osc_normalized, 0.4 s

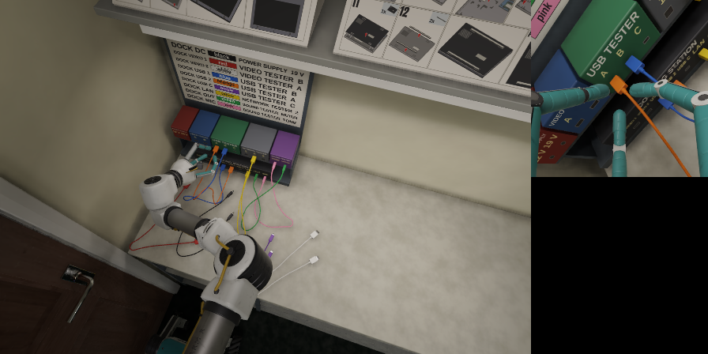R 778 65 174, 84 -8 -54, -55 -17 -82, 27, tips 0 -20 200, 17 10 199, -17 10 199. Base. Camera 300 -313 1097, 44 15 -88, 34 -94 1

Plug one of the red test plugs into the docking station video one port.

[-0.360, 0.293, 0.004, 0.089, 0.031, -0.085, 1.00, 0.000, 0.096, -0.035, -0.119, -0.068, -0.051, 0.125, -0.068, -0.051, 0.000, 0.000, 0.000]
